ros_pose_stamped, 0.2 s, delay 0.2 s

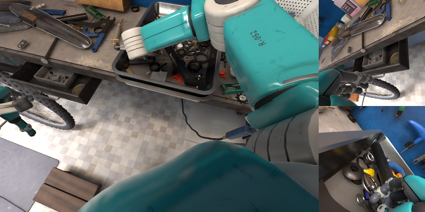R 469 -189 50, 21 -13 -97, 68 -69 24, 11, tips 11 16 72, 11 45 73, 4 29 49, -7 26 44, -14 26 40. L 314 129 152, 0 0 -100, -100 0 0, 63, tips 10 8 81, 14 -69 82, 3 -70 83, -8 -70 80, -19 -69 68. Camera 105 -32 379, 41 -23 -88, -49 -87 0
right_pose: {position: {x: 0.4692, y: -0.1889, z: 0.0495}, orientation: {x: 0.916, y: 0.380, z: 0.074, w: 0.102}}
right_gripper: {position: 0.0108}
right_thumb: {thumb_x: 0.0107, thumb_y: 0.0160, thumb_z: 0.0720}
right_index: {index_x: 0.0112, index_y: 0.0447, index_z: 0.0726}
right_middle: {middle_x: 0.0041, middle_y: 0.0288, middle_z: 0.0490}
right_ring: {ring_x: -0.0067, ring_y: 0.0264, ring_z: 0.0438}
right_little: {little_x: -0.0143, little_y: 0.0261, little_z: 0.0396}
left_pose: {position: {x: 0.3140, y: 0.1286, z: 0.1517}, orientation: {x: 0.707, y: -0.707, z: -0.001, w: 0.000}}
left_gripper: {position: 0.0634}
left_thumb: {thumb_x: 0.0099, thumb_y: 0.0076, thumb_z: 0.0813}
left_index: {index_x: 0.0139, index_y: -0.0694, index_z: 0.0821}
left_middle: {middle_x: 0.0027, middle_y: -0.0698, middle_z: 0.0827}
left_ring: {ring_x: -0.0083, ring_y: -0.0702, ring_z: 0.0802}
left_little: {little_x: -0.0186, little_y: -0.0687, little_z: 0.0676}

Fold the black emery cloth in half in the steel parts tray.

right_pose: {position: {x: 0.4651, y: -0.1849, z: 0.0434}, orientation: {x: 0.919, y: 0.379, z: 0.051, w: 0.093}}
right_gripper: {position: 0.0039}
right_thumb: {thumb_x: 0.0115, thumb_y: 0.0190, thumb_z: 0.0718}
right_index: {index_x: 0.0123, index_y: 0.0375, index_z: 0.0727}
right_middle: {middle_x: 0.0041, middle_y: 0.0287, middle_z: 0.0497}
right_ring: {ring_x: -0.0067, ring_y: 0.0264, ring_z: 0.0443}
right_little: {little_x: -0.0135, little_y: 0.0261, little_z: 0.0397}
left_pose: {position: {x: 0.3141, y: 0.1284, z: 0.1516}, orientation: {x: 0.707, y: -0.707, z: -0.002, w: 0.001}}
